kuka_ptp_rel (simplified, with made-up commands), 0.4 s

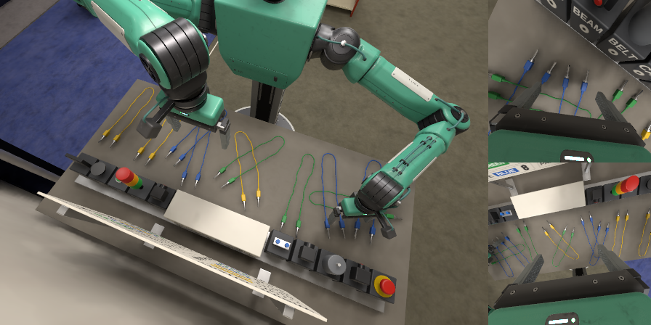R joints 127 11 -100 74 -55 98 -118, 578 8 393, 0 0 -100, 0 -100 0, 110. L joints 54 74 -49 110 73 -92 56, 539 473 87, 17 9 -98, 42 -91 0, 110. Torso joints 567. Base. Camera 784 187 819, -38 -13 -91, -37 93 2

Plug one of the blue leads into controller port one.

R: PTP_REL {A1 -0.03, A2 -0.04, A3 -0.02, A4 0.08, A5 -0.02, A6 -0.08, A7 0.08}
L: PTP_REL {A1 4.32, A2 -4.09, A3 -5.07, A4 1.09, A5 -4.23, A6 0.69, A7 4.65}
SET_torso({t1 0.9})
